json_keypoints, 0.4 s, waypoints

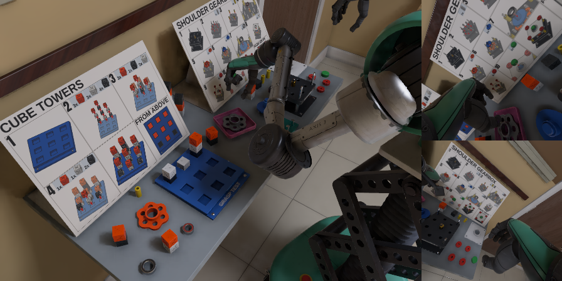R 431 -172 1034, 9 2 -100, 97 22 10, 40, tips 15 19 124, 21 74 125, 4 74 125, -12 75 122, -27 77 109. L 503 182 887, -3 30 -95, -97 -25 -5, 25, tips 14 -19 124, 15 -75 126, 6 -43 74, -10 -41 66, -21 -39 60. Camera -134 738 1519, 57 -41 -71, -58 -82 1
{"right": {"points": [419.7, -173.6, 1153.4, 402.1, -178.4, 1031.1, 460.1, -165.0, 1036.8], "thumb": [14.9, 19.4, 124.0], "index": [21.0, 74.3, 125.3], "middle": [4.0, 74.3, 125.1], "ring": [-12.4, 75.4, 121.7], "little": [-27.3, 76.9, 109.1]}, "left": {"points": [507.3, 145.8, 1001.3, 481.5, 176.5, 886.0, 525.2, 187.7, 888.0], "thumb": [14.5, -18.9, 124.4], "index": [15.0, -74.7, 125.8], "middle": [6.2, -43.5, 74.2], "ring": [-9.8, -40.6, 65.9], "little": [-21.5, -38.8, 59.7]}}

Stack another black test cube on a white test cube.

{"right": {"points": [419.6, -173.8, 1153.3, 401.7, -178.5, 1031.0, 460.3, -165.0, 1036.8], "thumb": [15.3, 18.9, 123.8], "index": [21.0, 74.5, 125.3], "middle": [4.1, 74.5, 125.2], "ring": [-12.4, 75.2, 121.7], "little": [-27.2, 76.7, 109.1]}, "left": {"points": [578.6, -27.4, 960.7, 545.4, 25.9, 856.0, 589.7, 34.9, 856.2], "thumb": [14.6, -18.9, 124.4], "index": [14.9, -74.5, 125.8], "middle": [6.2, -43.6, 74.5], "ring": [-9.9, -40.6, 66.0], "little": [-21.3, -38.6, 59.7]}}
